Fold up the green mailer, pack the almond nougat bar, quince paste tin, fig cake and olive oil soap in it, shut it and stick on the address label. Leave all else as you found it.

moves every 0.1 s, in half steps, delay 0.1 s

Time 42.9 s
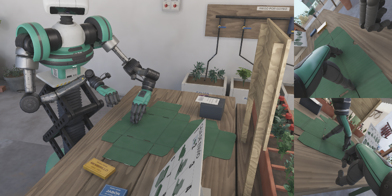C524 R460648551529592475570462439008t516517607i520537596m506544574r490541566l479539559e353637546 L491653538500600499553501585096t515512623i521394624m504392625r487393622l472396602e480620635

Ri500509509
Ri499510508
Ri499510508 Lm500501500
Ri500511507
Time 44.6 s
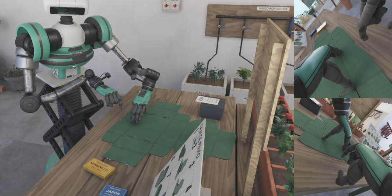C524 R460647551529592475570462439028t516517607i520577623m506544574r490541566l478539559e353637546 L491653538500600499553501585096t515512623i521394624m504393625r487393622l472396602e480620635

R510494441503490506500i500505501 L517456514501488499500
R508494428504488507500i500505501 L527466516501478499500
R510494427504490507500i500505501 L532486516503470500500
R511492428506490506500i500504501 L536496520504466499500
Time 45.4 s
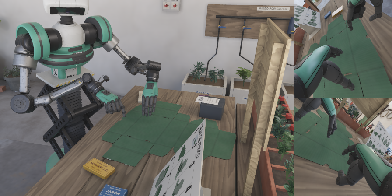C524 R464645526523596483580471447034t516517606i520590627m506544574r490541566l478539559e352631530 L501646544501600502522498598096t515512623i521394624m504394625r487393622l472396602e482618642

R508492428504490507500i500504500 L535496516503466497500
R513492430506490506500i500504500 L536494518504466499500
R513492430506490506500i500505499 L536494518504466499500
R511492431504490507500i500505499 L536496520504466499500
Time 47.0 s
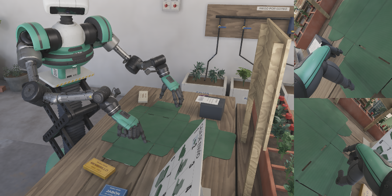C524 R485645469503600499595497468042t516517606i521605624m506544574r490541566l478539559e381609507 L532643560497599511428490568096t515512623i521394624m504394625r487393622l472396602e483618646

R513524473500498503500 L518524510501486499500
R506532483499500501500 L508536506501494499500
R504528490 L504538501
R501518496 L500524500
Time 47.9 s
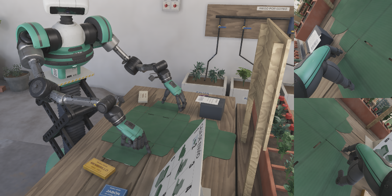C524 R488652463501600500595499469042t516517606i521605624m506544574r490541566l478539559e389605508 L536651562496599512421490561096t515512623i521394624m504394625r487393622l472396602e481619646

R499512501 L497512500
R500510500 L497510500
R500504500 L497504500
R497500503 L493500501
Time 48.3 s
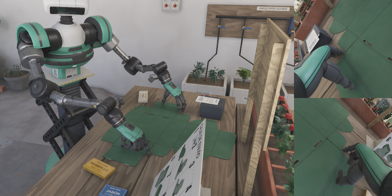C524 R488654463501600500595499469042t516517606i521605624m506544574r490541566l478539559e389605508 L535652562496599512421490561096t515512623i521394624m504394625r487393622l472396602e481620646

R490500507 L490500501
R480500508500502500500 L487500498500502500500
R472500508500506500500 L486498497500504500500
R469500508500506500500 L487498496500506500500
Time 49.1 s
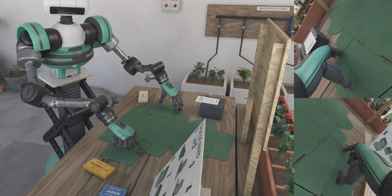C524 R479654467501600499593499464042t516517606i521606624m506544574r490541566l478539559e379611507 L531652561497599512425490566096t515512623i521394624m504394625r487393622l472396602e480620647

R469502511500506500500i500497501 L489500500501506501500
R469502511501506501500i499496501e465506495 L489500500501506501500
R470500509501506501500i498494502 L490502498500506500500
R470502509501506501500i498493502 L490502498500506500500
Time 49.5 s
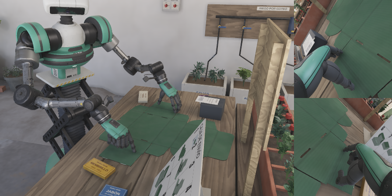C524 R473654469501600499592499460042t516517606i522605624m506544574r490541566l478539559e371613507 L529652561498599512428490568096t515512623i521394624m504393625r487393622l472396602e480620648

R470502509501506501500 L489500500500506500500
R470502512501506501500i499496501 L487500501501506501500
R469502514501506501500i500498501 L489500500501508501500m501502501
R469502514501506501500i501499500 L489500500500508500500
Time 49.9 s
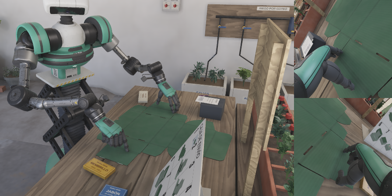C524 R467654471501600499590498456040t516517606i520601626m506544574r490541566l478539559e364614507 L527652561499599512430490571096t515512623i521394624m504392625r487393622l472396602e479621649

R470502512501506501500i503502500 L489500500500506500500
R470504512500506503500i504506498 L492500500499506501500m501502501
R469504514500506503500i504510496 L490500498500506503500
R470504515501506501500i502509496 L490500498501506501500m501502500
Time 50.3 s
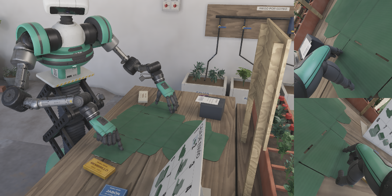C524 R460654474501600499587499452042t516517606i523605625m506544574r490541566l478539559e357616508 L525652561499599512434491575096t515512623i521394624m504393626r487393622l472396602e479621650

R471502514501506501500i499508497 L487500498500506500500
R473500515501506501500i496506497 L489500500500506500500m501502500
R471498514500506500500i494502499 L490500501500506500500
R471500514500506500500i496497501 L489500500500508500500
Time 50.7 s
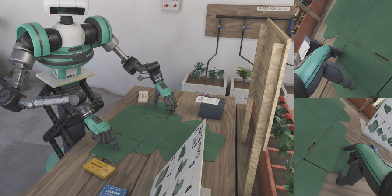C524 R454654477501600499585499448045t516517606i521611622m506544574r490541566l478539559e351616509 L522652561500599512438490578096t515512623i521394624m504394625r487393622l472396602e479621651

R474500514500506500500i500496502 L489500500
R483500508i503496502 L494500500501504501500
Ri504495502 Lm500501500
R500500500i504495502 L500500500
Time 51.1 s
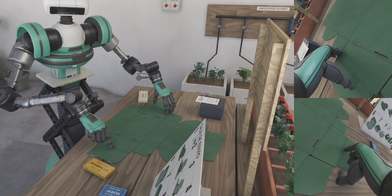C524 R449654479501600499583498445043t516517607i520607624m506544574r490541566l478539559e346616510 L521652561500599512440490580096t515512623i521394624m504394625r487393622l472396602e479621652

Ri504494502
R503498500501500501500i502495502
R514486489503498506500i500497501 L500492506494500500500
R529474478506498509500i497498500 L501484510489500497500
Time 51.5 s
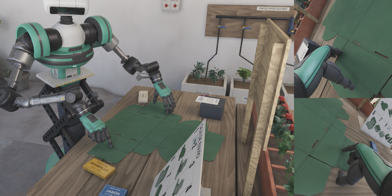C524 R450654479501600500583499445041t516517606i524603625m506544574r490541566l478539559e346616510 L521652561500599512441490580096t515512623i521394624m504394625r487393622l472396602e479621652

R543472464507496513500i496502499 L503486514483500494500m500499500
R550482457510494516500i498504499 L501492516479500493500
R556486454510494516500i500502500 L501498516477500494500
R557488453510496516500i501502500 L501498516477500494500
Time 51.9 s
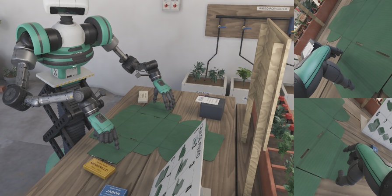C524 R458649471491599506585511448042t516517606i520605624m506544574r490541566l478539559e360613506 L521650563504600499440503580096t515512623i521394624m504394625r487393622l472396602e476622659

R555488453510496516500 L501502513483500494500
R547492457507496513500 L500504508487502496500
R529502475503498509500 L500506503
R509512492 L501506501
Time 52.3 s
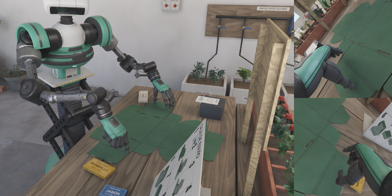C524 R469647462480597512584523452041t516517606i521604625m506544574r490541566l478539559e380605504 L522650565508599488441514580096t515512623i521394624m504394625r487393622l472396602e472622667

R499518499 L500508500
R499518499499500499500 L497508500
R500512500
L500502500
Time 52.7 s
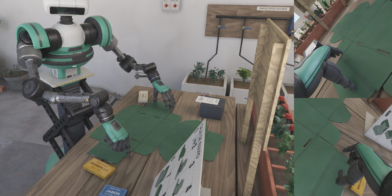C524 R469651462479597512584524452041t516517606i521604625m506544574r490541566l478539559e383604504 L521652565508599488442515580096t515512623i521394624m504394625r487393622l472396602e471622667

Ri500503499
Ri500504498
R499500501i500505498
R493500504i500505498
R484500507i500507497
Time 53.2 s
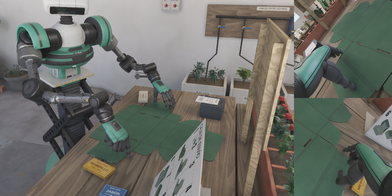C524 R469651462480597511584523452042t516517606i521606624m506544574r490541566l478539559e383605505 L522652565507599488441514580096t515512623i521394624m504394625r487393622l472396602e471622667

R480500508500502500500i501505498
R481500510i501502499
R481500510500504500500i500498501
R483500508i500494502
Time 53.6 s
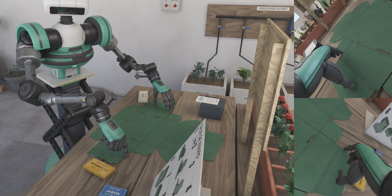C524 R465651464480597511584523451044t516517606i522610623m506544574r490541566l478539559e378607504 L522652565507599488441514580096t515512623i521394624m504394625r487393622l472396602e471622667

R484500510501504501500i499492503
R486500508501504501500i499490503
R484500507501504501500
R483500508500504500500i500496501
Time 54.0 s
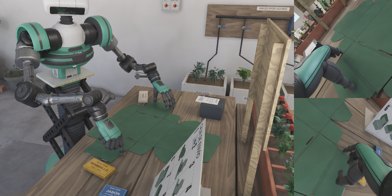C524 R462651465480597512583523448041t516517606i521603625m506544574r490541566l478539559e374609504 L522652565507599488441514580096t515512623i521394624m504394625r487393622l472396602e471622667

R483502508500504500500i501496501
R481502507501504501500
R483502508501504501500
R484502510501504501500
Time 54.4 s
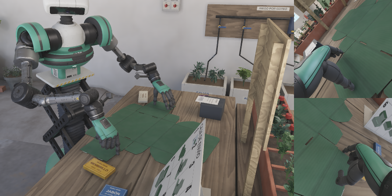C524 R458651467481597513581523446039t516517606i521600626m506544574r490541566l478539559e370610504 L522652565507599488441514580096t515512623i521394624m504394625r487393622l472396602e471622667

R484502510501504501500
R486502508501504501500i499498501
R490502504
R496502501i498500500
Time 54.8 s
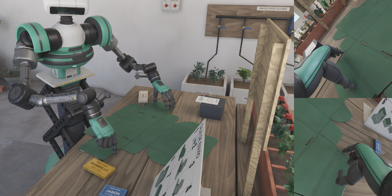C524 R456651469481597513579523444040t516517606i521601626m506544574r490541566l478539559e367611505 L522652565507599488441514580096t515512623i521394624m504394625r487393622l472396602e471622667

Ri499504499
Ri499507497
Ri500510496
R496500501500502500500i501512495
R491500503500504500500i502511496
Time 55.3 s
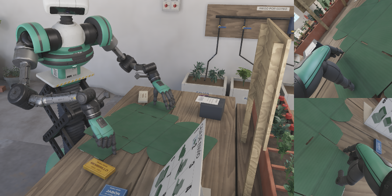C524 R455651469481597514579523444042t516517606i520606624m506544574r490541566l478539559e366611505 L522652565507599488441514580096t515512623i521394624m504394625r487393622l472396602e471622667

R487500504500504500500i503508497
R484500507500504500500i502500500
R483498508500504500500i500494503
R484500510500504500500i499493503
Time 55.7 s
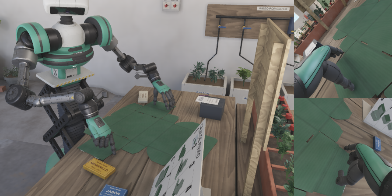C524 R453651470482597514578523441046t516517606i523614621m506544574r490541566l478539559e364612505 L522652565507599488441514580096t515513623i521394624m504394625r487393622l472396602e471622667

R486502508501504501500i498491503
R486500508501504501500i497489504e483496497
R484500510501504501500i497491503
R483502511i498493502 Lt501499500
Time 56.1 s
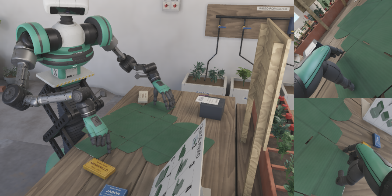C524 R449651472482597515576523439041t516517607i520603625m506544574r490541566l478539559e360612505 L522652565507599488441514580096t515513623i521394624m504394625r487393622l472396602e471622667

R483502511500504500500i500497501
R484502510i502500500
R486502508501504501500i504504499
R486502508501504501500i505507497
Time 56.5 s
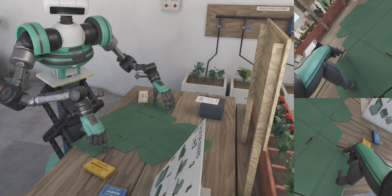C524 R446651474483597515574522437040t516517606i520602626m506544574r490541566l478539559e356613505 L522652565507599488441514580096t515512623i521394624m504394625r487393622l472396602e471622667

Ri505511496
Ri503510496
R501500501i500507497 Lt501498500
Ri496500500
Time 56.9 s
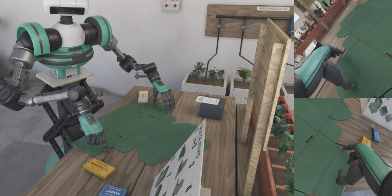C524 R445651475483597515573523436045t516517606i525611622m506544574r490541566l478539559e354613506 L521652565507599488442514580096t515512623i521394624m504394625r487393622l472396602e471622667

Ri494493503 Lt501497501
Ri495494502 Lt501496501
Ri497496501 Lt501495502
hold
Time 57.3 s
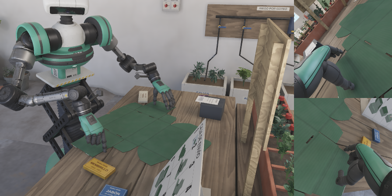C524 R445651475483597515573523436044t516517607i519608623m506544574r490541566l478539559e354613506 L522652565507599488441514580096t516511623i521394624m504394625r487393622l472396602e471622667

Lt500496501
Lt500498500
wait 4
Lt499499500
hold
hold
hold
Lt499498500
hold
hold
Lt500498501
hold
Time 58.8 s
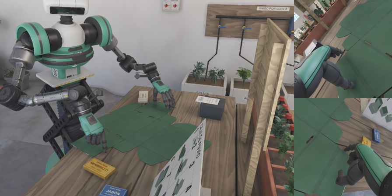C524 R445651475483597515573523436043t516517606i518608623m506544574r490541566l478539559e354613506 L522652565507599488441514580096t515509623i521394624m504394625r487393622l472396602e471622667

hold
hold
hold
Lt500499500
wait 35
R501476501 L493482496500506500500
R500454506499500499500 L487464490503514500500
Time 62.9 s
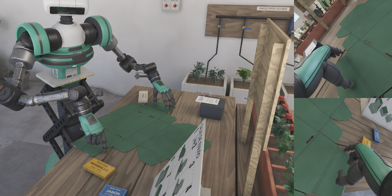C524 R445651475483597515573523436043t516517606i518608623m506544574r490541566l478539559e354613506 L522652565507599488441514580096t516509623i521394624m504394625r487393622l472396602e471622667

R494456525492498491500 L481464480503524500500t500502500
R484476549488496484500 L472480471503530500500t500504500
R480488563485496481500 L468490470504534501500
R479490565485496481500 L469492468506534500500
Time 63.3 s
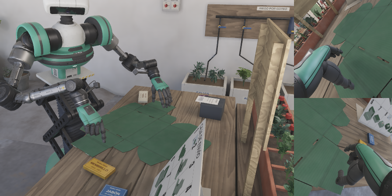C524 R443644482490599509576513436043t516517606i518608623m506544574r490541566l478539559e349612506 L517646560505599489457512589096t515511623i521394624m504394625r487393622l472396602e476620665

R479490565486494483500 L471494470506534500500
R479490565486494483500 L469494468504536501500
R479490565486496480500 L471494470504536501500
R479490565486496480500 L471494470504534501500
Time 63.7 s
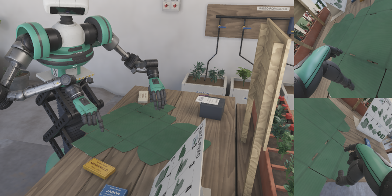C524 R440641495503600497579496438043t516517606i518608623m506544574r490541566l478539559e337613510 L510645554502600493481508598096t516512623i521394624m504394625r487393622l472396602e480618660

R479492565485494481500 L471494470506534500500
R480496563485494481500 L469494468507534502500
R485506562486496480500 L468494467506534503500
R490516562486500480500 L467496465504534501500
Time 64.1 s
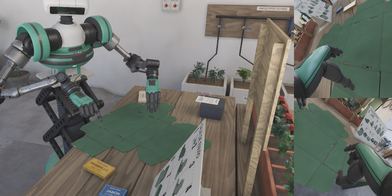C524 R436640506516598488579480442043t516517606i518608623m506544574r490541566l478539559e325612515 L505644548501600496503504600096t516512623i521394624m504394625r487393622l472396602e483617652

R493524562486500480500 L461502457503534500500
R496518545489500486500 L458508451501532499500
R497510520 L472506466500520500500
L489502486
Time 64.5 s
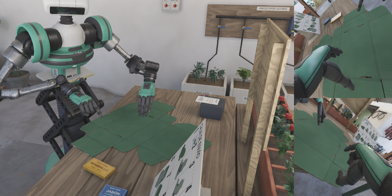C524 R435643518529593478575463445043t516517606i518608623m506544574r490541566l479539559e319615525 L496645539500600499529501596096t516512623i521394624m504394625r487393622l472396602e485616641

hold
hold
L500498500500500500500
hold
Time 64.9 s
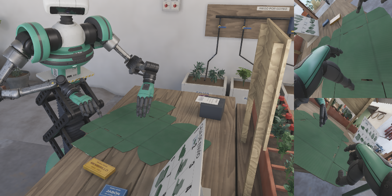C524 R435644518529593478575464445043t516517606i518608623m506544574r490541566l478539559e318615525 L495645538500600499530501595096t516512623i521394624m504394625r487393622l472396602e485616639

R498512516497500494500e494502508 L489504486500508500500
R496532545490500487500 L468514464501522499500
R496550559488498484500 L454522447501530499500
R496554551489498486500 L453522445501532499500
